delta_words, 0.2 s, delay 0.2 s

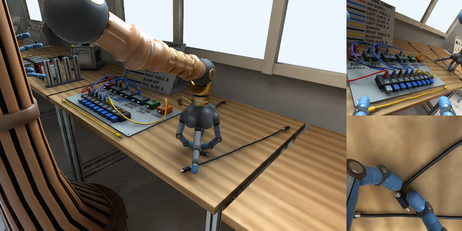R 88 494 739, 0 100 0, 99 0 -17, 16, tips 0 -18 163, 146 0 158, 0 18 162, -146 0 157. L -663 260 1171, 98 -1 19, 5 -95 -32, 195, tips 0 110 179, 110 0 179, 0 -109 179, -109 0 179. Camera 505, 0 44 90, 100 0 0

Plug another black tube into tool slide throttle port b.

R right 1 down 8t500500500i501500499m500500500r500500500 L right 0 tipaway 0t500501500i500500500m500500500r499500500
